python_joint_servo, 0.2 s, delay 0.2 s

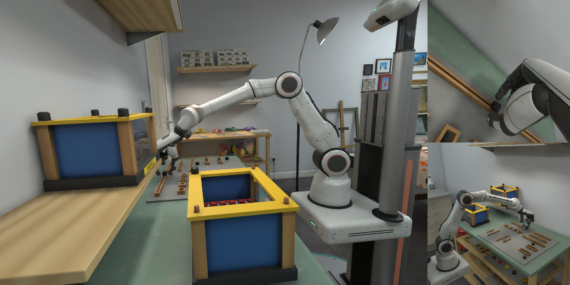R joints 13 24 86 -7 33 -25, 770 -149 45, 5 -16 -99, 100 0 5, 18, tips 21 38 176, 22 95 178, 9 61 105, -14 57 94, -30 55 85. Torso joints 356. Base. Camera 599 813 342, -7 -98 -18, -100 8 -5
arm.servo_j([0.224, 0.413, 1.509, -0.119, 0.584, -0.444])
arm.gripper.move(0.018)
arm.move_thumb(0.021, 0.038, 0.176)
arm.move_index(0.022, 0.095, 0.178)
arm.move_middle(0.009, 0.061, 0.105)
arm.move_ring(-0.014, 0.057, 0.094)
arm.move_little(-0.030, 0.055, 0.085)
torso.move(0.356)
base.move(0.000, 0.000, 0.000)

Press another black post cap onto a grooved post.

arm.servo_j([0.338, 0.469, 1.439, 0.302, 0.739, -0.794])
arm.gripper.move(0.019)
arm.move_thumb(0.021, 0.039, 0.176)
arm.move_index(0.022, 0.094, 0.178)
arm.move_middle(0.009, 0.062, 0.105)
